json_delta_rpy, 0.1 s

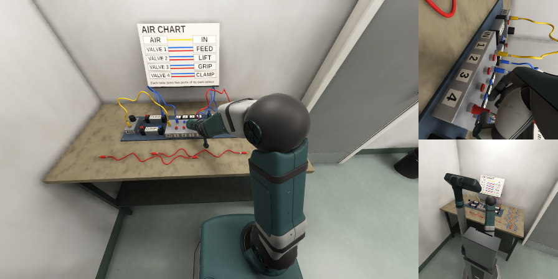R 607 232 929, 73 -25 -64, 33 94 0, 13, tips 17 27 106, 17 67 108, 6 45 77. Base. Head 0 49. Camera 19 173 1473, 66 0 -75, -1 -100 0

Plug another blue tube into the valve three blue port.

{"arm": {"position": {"x": -11.3, "y": 1.6, "z": 8.2}, "rotation": {"roll": -0.2, "pitch": 0.4, "yaw": 0.7}}}
